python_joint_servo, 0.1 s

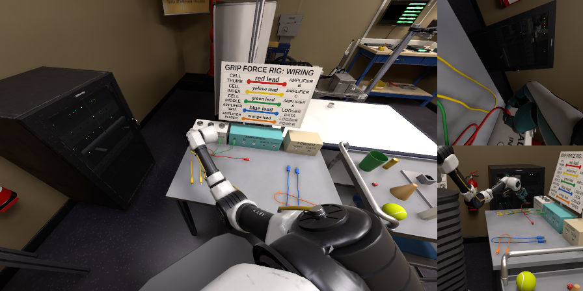R joints 30 0 80 7 -59 -62, 652 -239 68, 45 -42 -79, 67 74 0, 1, tips 15 34 124, 18 55 125, 6 45 63, -10 43 56, -22 42 51. Torso joints 396. Base. Camera 69 -44 650, 60 -35 -71, -50 -87 1
arm.servo_j([0.528, -0.005, 1.404, 0.123, -1.037, -1.074])
arm.gripper.move(0.001)
arm.move_thumb(0.015, 0.034, 0.124)
arm.move_index(0.018, 0.055, 0.125)
arm.move_middle(0.006, 0.045, 0.063)
arm.move_ring(-0.010, 0.043, 0.056)
arm.move_little(-0.022, 0.042, 0.051)
torso.move(0.396)
base.move(0.000, 0.000, 0.000)

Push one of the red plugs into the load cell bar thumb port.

arm.servo_j([0.575, 0.014, 1.283, 0.184, -0.969, -1.134])
arm.gripper.move(0.000)
arm.move_thumb(0.020, 0.050, 0.119)
arm.move_index(0.019, 0.039, 0.118)
arm.move_little(-0.022, 0.041, 0.052)
